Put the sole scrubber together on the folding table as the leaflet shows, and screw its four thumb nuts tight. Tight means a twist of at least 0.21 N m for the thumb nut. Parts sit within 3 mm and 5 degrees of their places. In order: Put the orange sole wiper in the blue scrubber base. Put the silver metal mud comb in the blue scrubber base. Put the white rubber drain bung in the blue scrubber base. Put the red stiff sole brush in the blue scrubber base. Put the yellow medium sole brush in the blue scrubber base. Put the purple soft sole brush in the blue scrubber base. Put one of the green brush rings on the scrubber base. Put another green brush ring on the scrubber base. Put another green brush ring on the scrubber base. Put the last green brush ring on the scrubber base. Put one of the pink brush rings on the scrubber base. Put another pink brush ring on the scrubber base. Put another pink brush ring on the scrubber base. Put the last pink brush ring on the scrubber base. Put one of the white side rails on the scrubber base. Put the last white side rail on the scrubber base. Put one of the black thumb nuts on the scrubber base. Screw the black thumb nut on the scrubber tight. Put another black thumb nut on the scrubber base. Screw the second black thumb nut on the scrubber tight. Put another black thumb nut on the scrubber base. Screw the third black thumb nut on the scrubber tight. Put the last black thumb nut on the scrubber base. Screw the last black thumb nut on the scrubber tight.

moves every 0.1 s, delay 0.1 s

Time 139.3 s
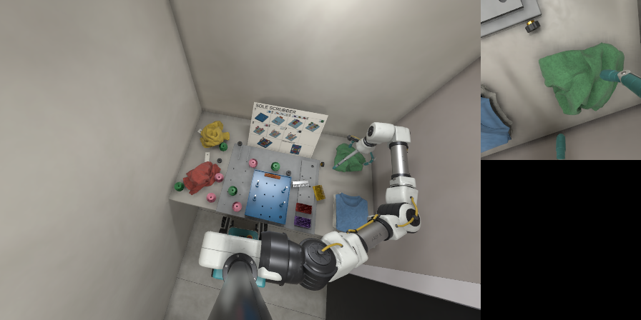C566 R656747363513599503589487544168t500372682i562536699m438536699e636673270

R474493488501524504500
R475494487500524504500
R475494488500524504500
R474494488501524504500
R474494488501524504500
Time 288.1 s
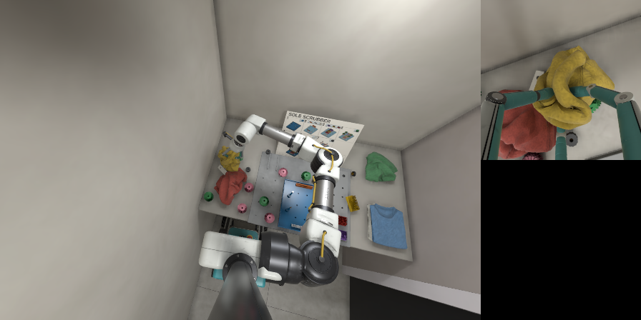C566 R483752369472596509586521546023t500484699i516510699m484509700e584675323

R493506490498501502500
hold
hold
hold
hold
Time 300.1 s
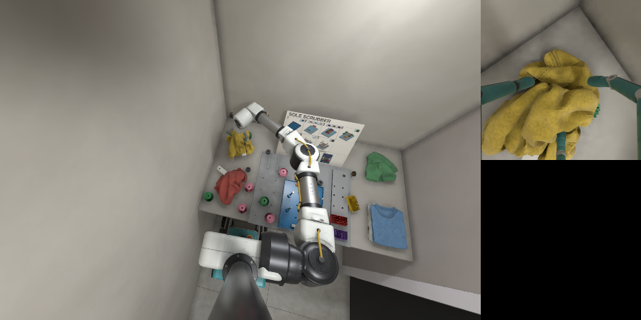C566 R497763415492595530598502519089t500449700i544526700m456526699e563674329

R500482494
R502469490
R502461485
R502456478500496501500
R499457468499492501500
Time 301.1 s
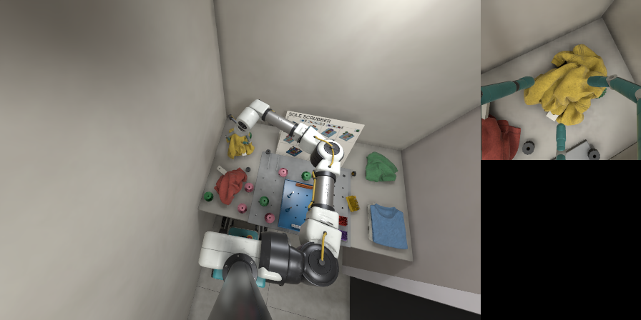C566 R494741392482595526591507541089t500449700i544526700m456526699e584664326

R479514447495485504500
R475520449495487505500
R475523452495488505500
R476523455495490504500
R478521459495491504500
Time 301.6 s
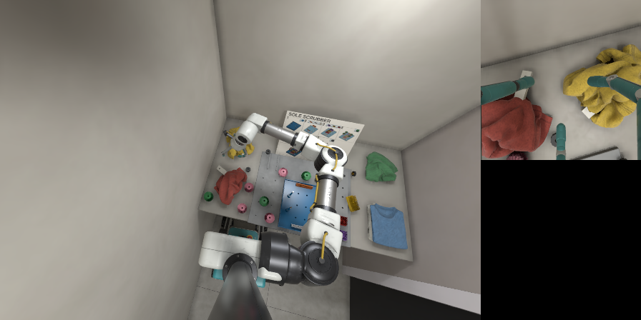C566 R484749371472595515581515556089t500449700i544526700m456526699e586671323

R480519465496492503500
R484516470497493503500
R488512477498494502500
R491509483498496502500
R494505490
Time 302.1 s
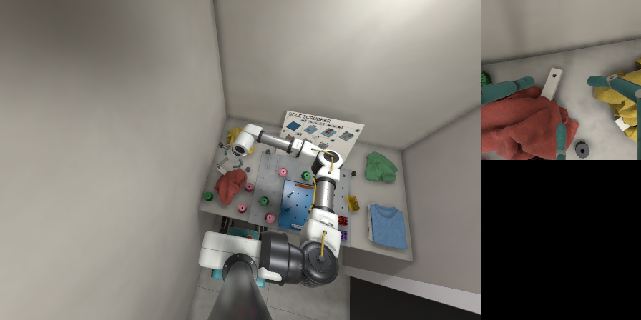C566 R478755360468594509576520562089t500449700i544526700m456526699e586676323

hold
R498500497
hold
hold
hold
R498500499500503500500t500505500i495497500m505497500
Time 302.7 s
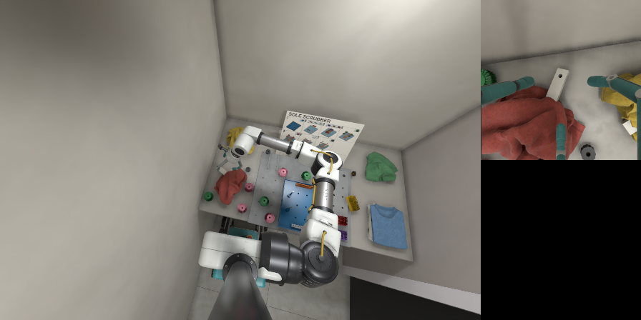C566 R477756358467594508575521563089t500449700i544526700m456526699e586678322

R498501499500506501500t500511500i490494500m510494500
R497502498500511501500t500512500i490494500m510494500
R496503497500515502500t500512500i490494500m510494500
R495504497500518502500t500506500i495497500m505497500
R494505497500520503500t500508498i490495498m510494498
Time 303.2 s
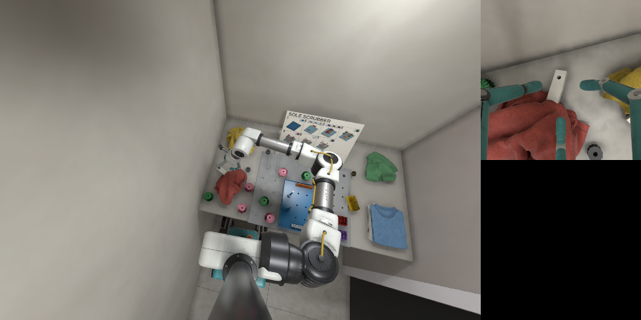C566 R476757358466593512582523553061t500464700i533519700m468519699e586678322

R494505497499521503500t500502500i498499500m501499500
R493505497499522503500t500504500i496498500m503498500
R494504497499523503500t500508499i490494498m509495498
R494505496500523502500t500501500i499499500m501499500
R494505496500522502500t500506499i493496499m507496499
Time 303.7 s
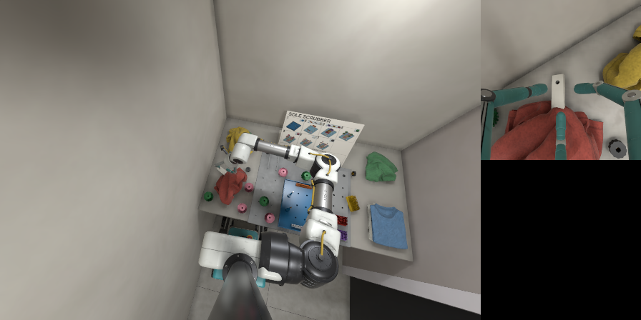C566 R475759358468592522593527523038t500473698i521512698m478513698e585682321

R494505496500522503500t500497501i505503502m496502502e493506500
R494505497500522503500
R494505497499522503500t500496501
R494505496499522503500
R494505497499523502500
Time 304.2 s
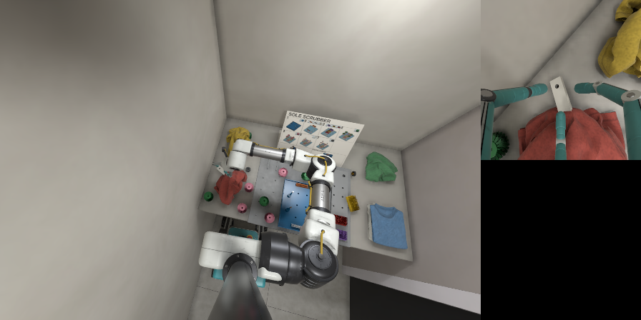C566 R473762357472591530595531494047t500470699i526515700m475515699e582685321

R494505497500523502500
R493505497500522502500
R493505496500522503500
R493505497500522503500
R493505497500521503500
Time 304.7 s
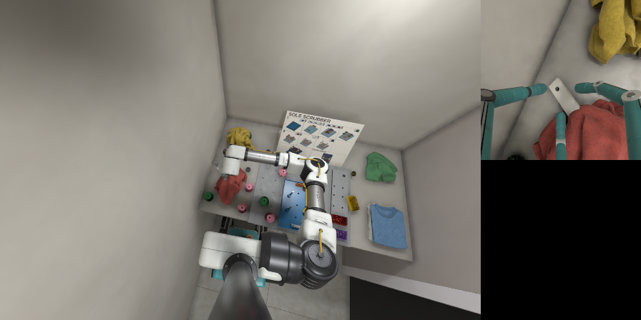C566 R472764357478591536588534467047t500470700i526515700m474515699e577690321

R494505498500519502500
R493509498500514501500
R493514499500510501500
R493516500500506500500
R494515499
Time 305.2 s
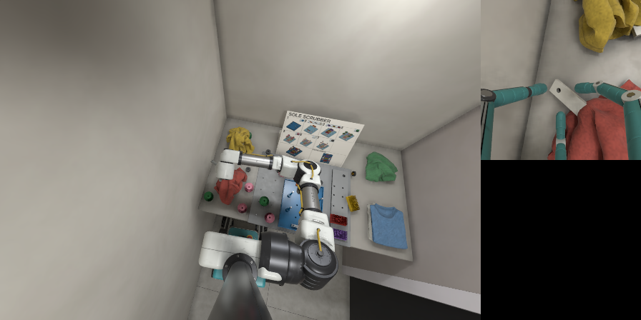C566 R471768357484590540578536449047t500470700i526515700m474515699e571695320

R495510499
hold
hold
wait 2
R499501500
R499503502
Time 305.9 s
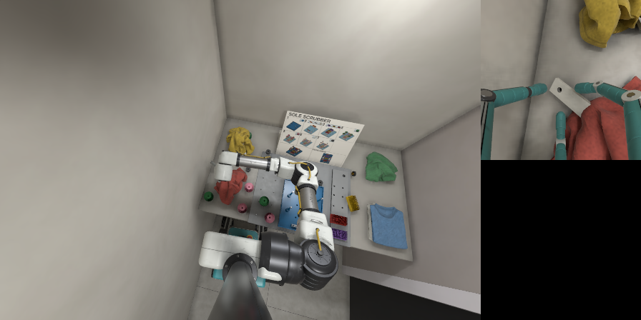C566 R470771357485590540577536447047t500470700i526515700m474515699e569697319

R498506503
R498508504
R497509503
R497508503
R497506502
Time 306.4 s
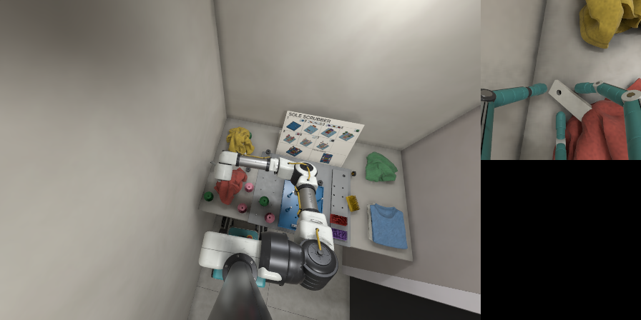C566 R469774358485590540577536447047t500470700i526515700m474515699e568698319

R498504502
hold
hold
hold
Rt500510500i491495500m508495500
Rt500508501
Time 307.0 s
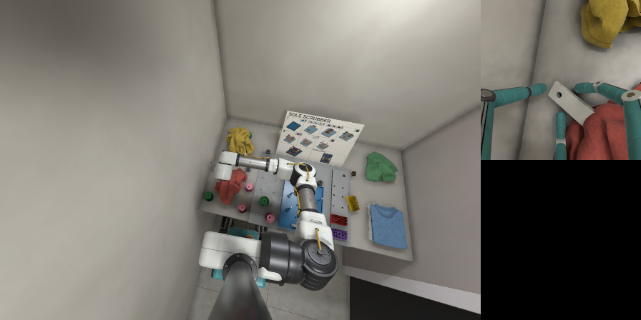C566 R469776359485590540577536447047t500470700i526515700m475514699e568699319

Rt500508501m507496500
Rt500509500m503499500
Rt500511499i496498499m505499499
Ri494498498m507499499
Ri493497498m508499499
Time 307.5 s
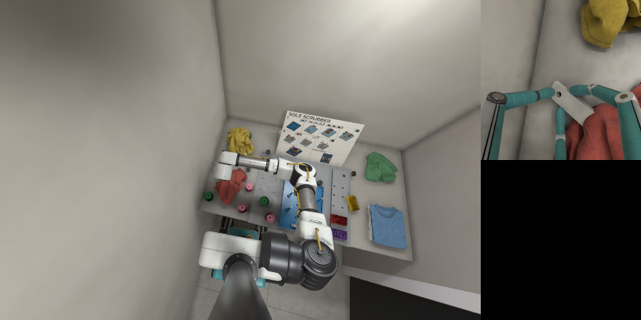C566 R469776359485590540577536447026t500486700i519511700m481510700e568699319

Ri491497498m509499499
Ri490498498m510499498
Ri489499498m511499497
hold
hold
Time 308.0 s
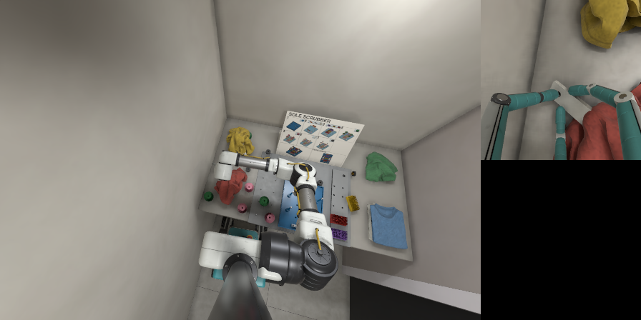C566 R469776359485590540577536447021t500489699i518509700m482510700e568699319

hold
hold
Ri500501500m499501500
R500499499i501501499m498502500
R500497498m497503500
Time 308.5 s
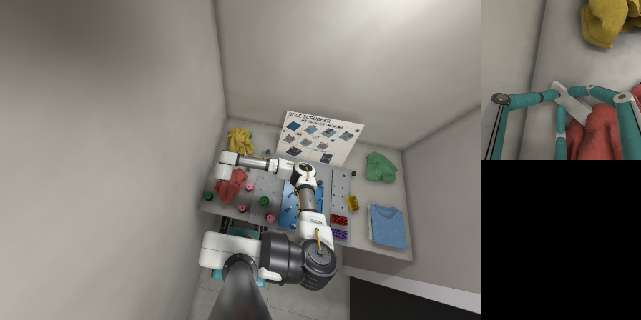C566 R469776359485590540577536447020t500489699i517510700m483509699e568699319

R501493498i500501499m497503500
R501490497m497503500
R502487497i499500500m500501500
R503485496i499499501m502499500
R504484495m503498500
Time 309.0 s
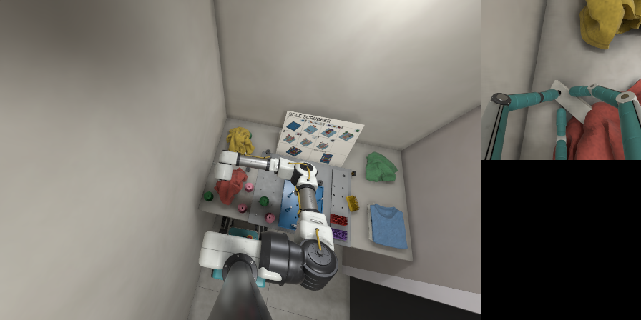C566 R470773358485590540577536448024t500489699i518511699m480512699e569698319

R503484495m502498500
R503486496
R502489497
R502491497
R501493498
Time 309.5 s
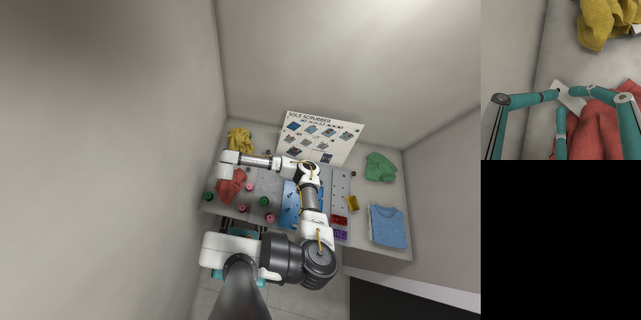C566 R471767357485590540577536448021t500489699i517510700m483510699e571695320

R500494498
hold
hold
hold
R498501499t500494500i498499500m502498500
R498503500501500499500t500488500i503501500m498501500
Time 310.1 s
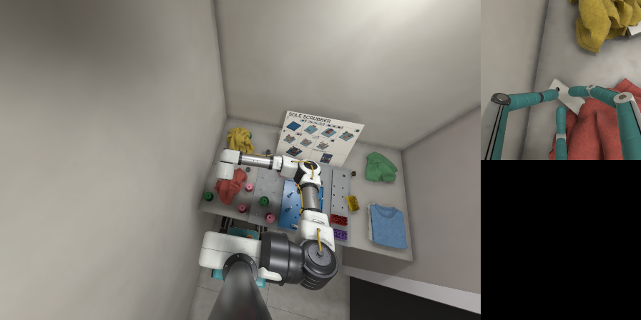C566 R472766356485590540577536447021t500489699i517510700m483510699e571695320

R497506500t500484500i508504500m492504500
R496507500502499498500t500487500i509505500m491505500
R496509500502499498500t500493500
R495509500503499498500
R496510500503499498500
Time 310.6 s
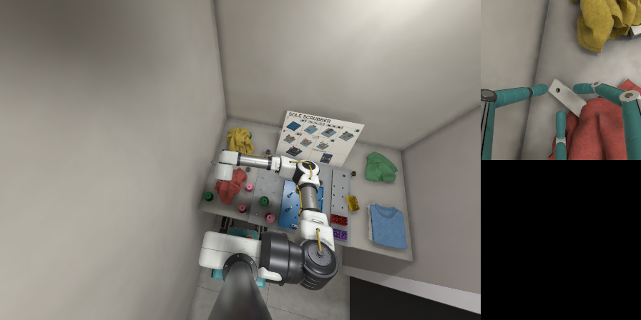C566 R471768357486590542578536449045t500471699i525514700m475514699e569696320

R495510500503499497500
R496511500503500497500
R496511500
R497510501502500499500
R497508502
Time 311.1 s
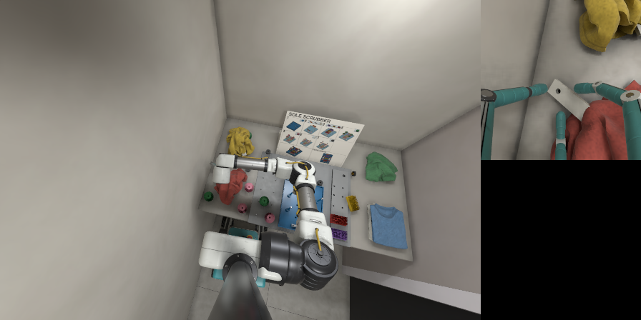C566 R470773357489589545579535450045t500471699i525514700m475514699e566698320

R497507502
R498506502
R498505502
hold
hold
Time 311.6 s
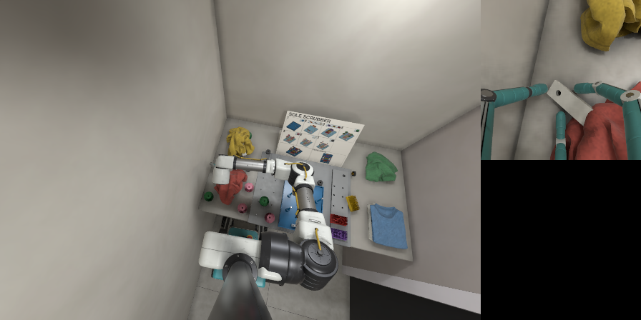C566 R469776358489588546579536451045t500471699i525514700m475514699e566699319

R499500500
hold
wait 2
Rt500509500i490494499m509495500
Rt500508501i490495500
Rt500508501i490495500m509495500
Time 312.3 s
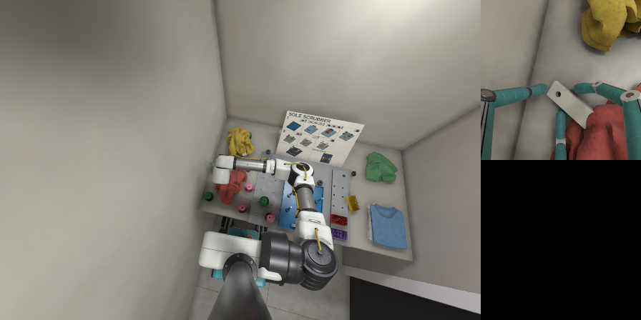C566 R469776359489588546580536451036t500475700i521512699m479512699e565699319

Rt500509500i492496500m509496500
Rt500510499i489495498m510496499
Ri487495498m512497499
Ri484496496m515497497
Ri482497495m519498495
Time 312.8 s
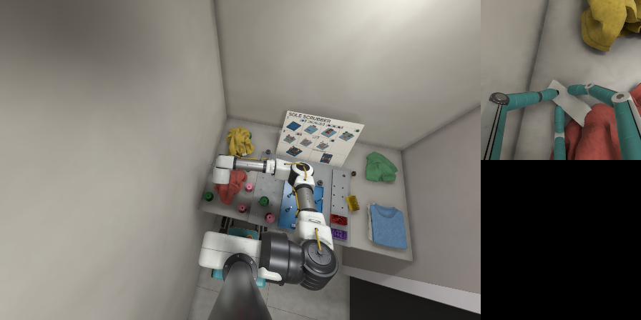C566 R469776359489588546580536451021t500488699i518507701m481508701e566699319

Ri481500495m520500495
hold
Ri496500498m505500498
Rm505500497
Rm505500497
